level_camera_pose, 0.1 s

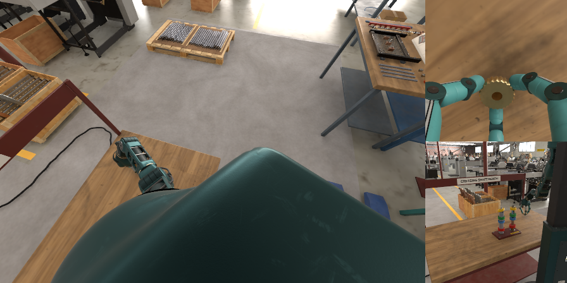R -428 814 301, -1 100 0, 99 1 13, 37, tips 0 -25 152, 23 14 152, -24 14 152. Base. Camera 852, 0 87 49, 100 0 0
R393703325499600500599501513037t500500500i500500500m500500500 B500500500

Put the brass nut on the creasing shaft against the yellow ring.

R391698324497600500599503517023t500521490i472484484m527485485
